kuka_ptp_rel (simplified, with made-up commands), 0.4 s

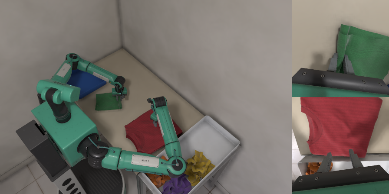R joints 79 53 -72 115 -92 101 -35, 521 -255 210, 1 0 -100, 100 10 1, 50. L joints 80 40 -101 102 -99 79 120, 540 189 14, -8 6 -99, -82 56 10, 17. Torso joints 647. Base. Camera -114 -799 1543, 43 44 -79, 72 -69 0

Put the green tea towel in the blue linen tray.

L: PTP_REL {A1 -0.10, A2 0.64, A3 0.03, A4 0.61, A5 0.27, A6 0.04, A7 -0.19}
L: GRIP(7.4)
